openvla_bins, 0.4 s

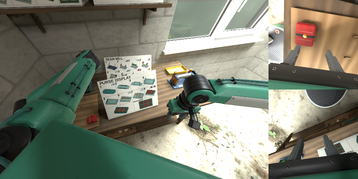R 201 136 444, 0 66 75, -100 2 -1, 52. L -526 227 590, 0 66 75, -28 -72 63, 68. Base. Head 17 49. Camera 1527, 0 -66 -75

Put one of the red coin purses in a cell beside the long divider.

128 128 128 128 128 128 121 124 147 117 128 128 128 158 128 128 128 128 128
